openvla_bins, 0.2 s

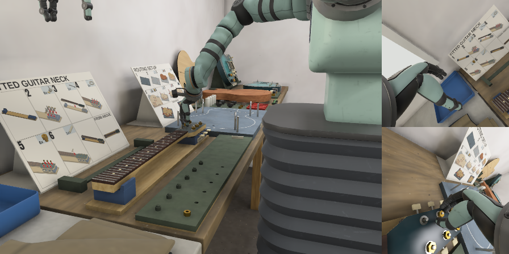R -19 -17 1202, 1 97 23, -28 -22 93, 21, tips 12 22 104, 20 56 105, 5 56 106. L -227 -210 598, 0 97 24, 94 8 -32, 70, tips 12 2 105, 18 -80 105, 3 -81 105. Base. Camera 329, 0 -97 -24

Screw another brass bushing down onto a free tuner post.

128 127 128 129 50 111 68 128 128 128 128 128 128 128 128 128 128 128 128 128 128 128 221 128 128 128 128 128 128 128 128 128 128 128 128
